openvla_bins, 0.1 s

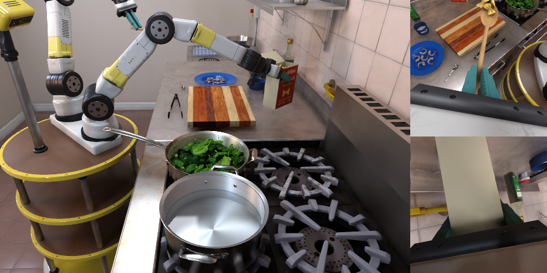R 341 -270 1321, 65 10 75, -68 -36 64, 70. L -360 -588 1567, 55 84 -3, -74 47 -47, 11. Camera 624, 0 -87 -50

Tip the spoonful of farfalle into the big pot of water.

142 136 125 129 140 134 150 128 128 128 128 128 128 0
